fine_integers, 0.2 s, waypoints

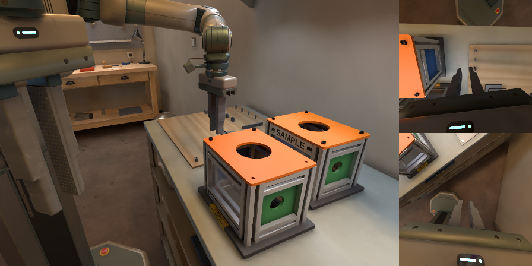R 466 -280 273, 0 0 -100, 0 -100 0, 20. L 503 231 139, 0 0 -100, -77 64 0, 23. Base. Camera 671 -416 422, -30 86 -41, 95 32 -3
46611,-28006,27304,-31411,-18,-8,1978,50276,23096,13916,13332,-28413,-12,2267,0,0,0

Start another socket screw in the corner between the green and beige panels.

46614,-28022,27306,-31418,-17,-4,1978,49809,26168,10833,20745,-23541,-10,2266,2,-2,-3
